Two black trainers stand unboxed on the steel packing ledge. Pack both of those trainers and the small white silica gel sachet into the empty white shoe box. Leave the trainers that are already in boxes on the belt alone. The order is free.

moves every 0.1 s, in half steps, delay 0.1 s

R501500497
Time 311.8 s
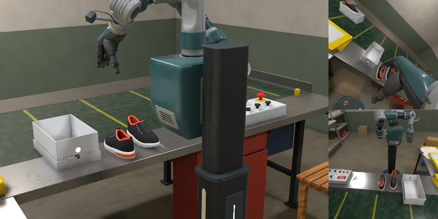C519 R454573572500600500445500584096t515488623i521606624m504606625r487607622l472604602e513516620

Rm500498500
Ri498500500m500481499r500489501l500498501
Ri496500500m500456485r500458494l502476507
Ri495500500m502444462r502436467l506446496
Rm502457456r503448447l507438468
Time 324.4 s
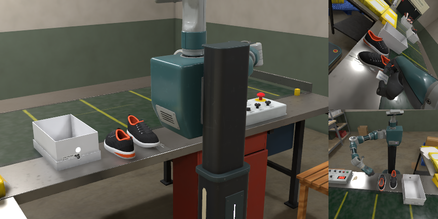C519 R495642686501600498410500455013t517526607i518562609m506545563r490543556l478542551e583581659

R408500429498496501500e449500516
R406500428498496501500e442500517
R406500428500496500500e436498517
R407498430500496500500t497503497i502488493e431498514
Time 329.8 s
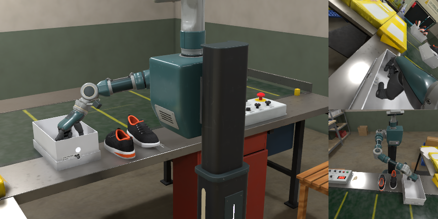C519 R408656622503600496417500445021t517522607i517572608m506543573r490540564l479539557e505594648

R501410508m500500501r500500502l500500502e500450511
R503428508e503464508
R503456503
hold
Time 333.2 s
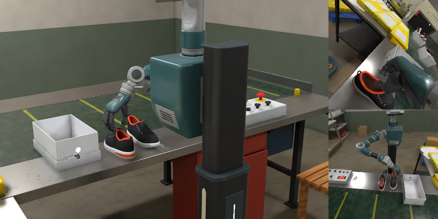C519 R453648636500600500422500438023t515528624i521566626m504566625r488567622l472569609e550588664

R499532496
R496546495
R494552496
R496546495
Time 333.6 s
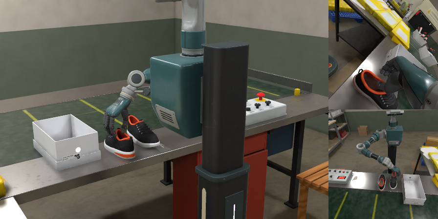C519 R452657636500600500422500438024t515527624i521566625m504566626r488567622l472569609e549593663

R496534495e490512497
R498518494
hold
hold
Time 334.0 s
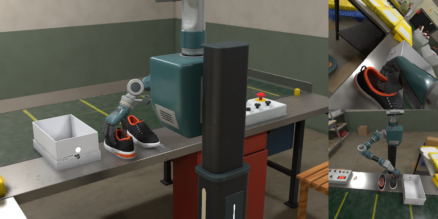C519 R452661635500600500422500438024t515527624i521566625m504566626r488567622l472569609e547594663

hold
Rt500505500i500495500m500494500r500495500l500494500
R499500498
Rt500505500i500495500m500494500r500495500l500494500
Rt500504500i500494500m500494500r500495500l500494500
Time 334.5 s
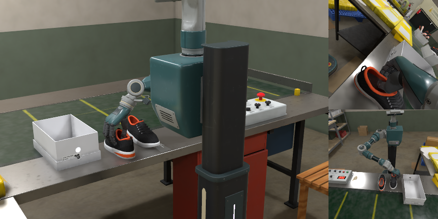C519 R452662635500600500422500438016t515531624i521562626m504561626r488562622l472564610e547594663

R499500498t500504500i500495500m500494500r500495500l500494500
Rt500504500i500494500m500494499r500495500l500494500
Rt500504500i500494500m500499499r500495500l501494500
Rt499500500i500494500r500495500l501495500
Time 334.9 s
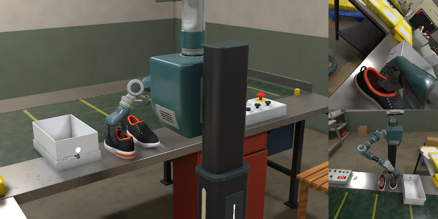C519 R452662635500600500422500438006t515535625i521556626m504556626r488557622l472557610e547594663

Rt500504499i500497499m500497499r500493500l500495500
R501502497t501511496i500495497m500495499
Rt502519493i499492496m500494498r500497499
Rt502520492i499492496r500496498
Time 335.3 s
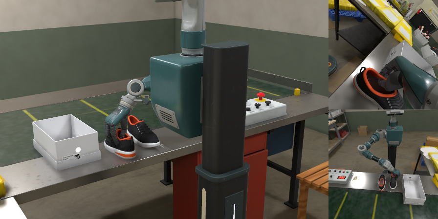C519 R452662635500600500422500438004t515535625i521554625m504555625r487552623l472552610e548594663

R501502497t502520493i499491497m500495498
Rt502519493i500491496
Rr501497499
Rm501495498
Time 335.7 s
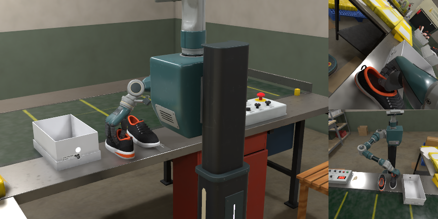C519 R452662635500600500422500438002t515537624i521554625m504554625r487551622l472551610e548595663

hold
R499496496
R499490496
R499474496
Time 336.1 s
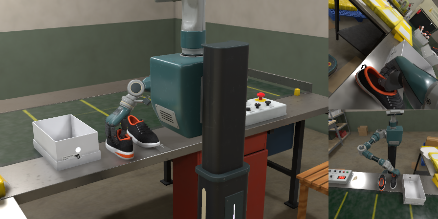C519 R452662635500600500422500438002t516537624i521554625m504554625r487551622l472551610e548594663

R499456496
R494434496
R490412495
R479400495503500501500e487448505
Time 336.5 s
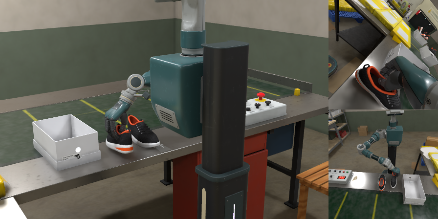C519 R451652635500600500422500438001t516538624i522554625m504554625r488550622l472551610e548589664

R466400493e471446502
R449412493504502501500t500517493m500495497r500498499
R432424495507502502500
R419440493508502504500
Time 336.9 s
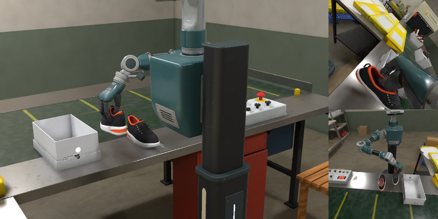C519 R443633634499600502421500439001t516538624i522554625m504553625r487549621l472551610e539579664

R407456491508504505500
R400472487508504505500e412484474
R395486487508504505500e409486467
R393494487508502505500e405494460
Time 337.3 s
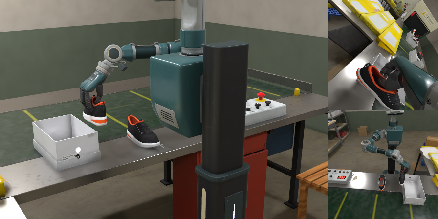C519 R424625633496600507420501440000t516538624i522554625m504553625r487549621l472551610e522575658

R392498490508502505500e404500452
R392498490509504507500
R397506491510504505500
R412508491508504505500
